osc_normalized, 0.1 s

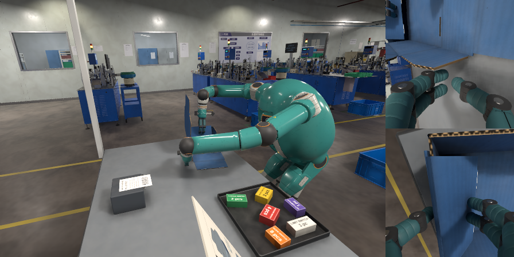R 507 -158 855, 9 4 -99, 4 100 4, 42, tips 0 -28 145, 12 32 146, -12 30 146. L 649 141 832, -4 -80 -60, 3 60 -80, 4, tips 0 11 146, 12 -10 147, -12 -10 147. Base. Camera 752 1056 1304, -15 -93 -33, -99 17 -3

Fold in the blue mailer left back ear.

[0.001, -0.002, -0.003, -0.006, 0.002, 0.004, 0.38, 0.000, 0.000, 0.000, 0.000, 0.000, 0.000, 0.000, 0.000, 0.000, 0.000, 0.000, 0.000, 0.000, 0.000, 0.000, 0.93, 0.000, 0.000, 0.000, 0.000, 0.000, 0.000, 0.000, 0.000, 0.000, 0.000, 0.000, 0.000]
